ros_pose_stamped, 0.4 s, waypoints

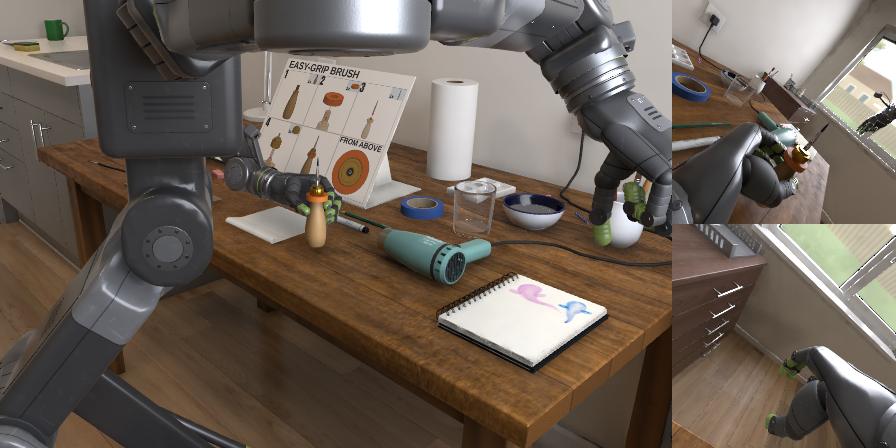R 419 -422 246, 0 0 -100, 57 -82 0, 59, tips 15 10 124, 24 84 125, 6 84 125, -10 40 66, -21 39 59. L 206 148 85, 5 -99 -16, -100 -3 -8, 23, tips 16 -26 124, 21 -63 126, 4 -65 126, -13 -65 121, -27 -60 109. Base. Camera 43 -890 476, 17 91 -37, 98 -18 0
right_pose: {position: {x: 0.4192, y: -0.4216, z: 0.2456}, orientation: {x: -0.955, y: -0.298, z: 0.000, w: 0.002}}
right_gripper: {position: 0.0593}
right_thumb: {thumb_x: 0.0146, thumb_y: 0.0096, thumb_z: 0.1242}
right_index: {index_x: 0.0237, index_y: 0.0840, index_z: 0.1254}
right_middle: {middle_x: 0.0062, middle_y: 0.0839, middle_z: 0.1251}
right_ring: {ring_x: -0.0099, ring_y: 0.0400, ring_z: 0.0659}
right_little: {little_x: -0.0215, little_y: 0.0392, little_z: 0.0593}
left_pose: {position: {x: 0.2057, y: 0.1477, z: 0.0848}, orientation: {x: 0.529, y: -0.549, z: 0.487, w: 0.427}}
left_gripper: {position: 0.0226}
left_thumb: {thumb_x: 0.0160, thumb_y: -0.0263, thumb_z: 0.1243}
left_index: {index_x: 0.0205, index_y: -0.0629, index_z: 0.1255}
left_middle: {middle_x: 0.0043, middle_y: -0.0650, middle_z: 0.1257}
left_ring: {ring_x: -0.0128, ring_y: -0.0645, ring_z: 0.1207}
left_little: {little_x: -0.0272, little_y: -0.0597, little_z: 0.1094}
base: {forward: 0.0000, left: 0.0000, turn_left: 0.000}

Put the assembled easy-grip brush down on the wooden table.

right_pose: {position: {x: 0.4191, y: -0.4216, z: 0.2456}, orientation: {x: -0.955, y: -0.298, z: 0.001, w: 0.002}}
right_gripper: {position: 0.0597}
right_thumb: {thumb_x: 0.0146, thumb_y: 0.0094, thumb_z: 0.1242}
right_index: {index_x: 0.0236, index_y: 0.0842, index_z: 0.1254}
right_middle: {middle_x: 0.0061, middle_y: 0.0835, middle_z: 0.1252}
right_little: {little_x: -0.0215, little_y: 0.0396, little_z: 0.0590}
left_pose: {position: {x: 0.2042, y: 0.1457, z: 0.0749}, orientation: {x: 0.526, y: -0.561, z: 0.489, w: 0.412}}
left_gripper: {position: 0.0078}
left_thumb: {thumb_x: 0.0168, thumb_y: -0.0369, thumb_z: 0.1221}
left_index: {index_x: 0.0203, index_y: -0.0566, index_z: 0.1236}
left_middle: {middle_x: 0.0044, middle_y: -0.0620, middle_z: 0.1248}
left_ring: {ring_x: -0.0120, ring_y: -0.0634, ring_z: 0.1204}
left_little: {little_x: -0.0272, little_y: -0.0604, little_z: 0.1093}
base: {forward: 0.0000, left: -0.0001, turn_left: 0.000}
